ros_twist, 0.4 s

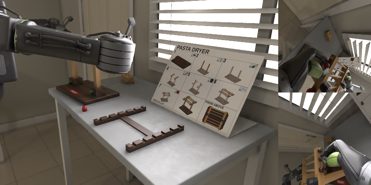R 541 33 253, -9 100 -1, 86 8 -51, 0, tips 15 47 123, 23 51 126, 5 49 124, -10 43 56, -22 42 51. L 508 338 252, 12 -99 -1, -50 -7 86, 13, tips 15 -32 123, 23 -61 125, 6 -59 125, -10 -43 56, -22 -42 51. Base. Camera 0 -915 401, 56 77 -33, 81 -59 0

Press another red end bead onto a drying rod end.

right_twist: {linear: {x: 0.004, y: -0.038, z: 0.001}, angular: {x: 0.00, y: 0.00, z: 0.00}}
right_gripper: {position: 0.000}
right_thumb: {thumb_x: 0.000, thumb_y: 0.000, thumb_z: 0.000}
right_index: {index_x: 0.000, index_y: 0.000, index_z: 0.000}
right_middle: {middle_x: 0.000, middle_y: 0.000, middle_z: 0.000}
right_ring: {ring_x: 0.000, ring_y: 0.000, ring_z: 0.000}
right_little: {little_x: 0.000, little_y: 0.000, little_z: 0.000}
left_twist: {linear: {x: -0.001, y: 0.007, z: -0.002}, angular: {x: 0.00, y: 0.00, z: 0.00}}
left_gripper: {position: 0.000}
left_thumb: {thumb_x: 0.000, thumb_y: 0.000, thumb_z: 0.000}
left_index: {index_x: 0.000, index_y: 0.000, index_z: 0.000}
left_middle: {middle_x: 0.000, middle_y: 0.000, middle_z: 0.000}
left_ring: {ring_x: 0.000, ring_y: 0.000, ring_z: 0.000}
left_little: {little_x: 0.000, little_y: 0.000, little_z: 0.000}
cmd_vel: {linear: {x: 0.000, y: 0.000}, angular: {z: 0.000}}
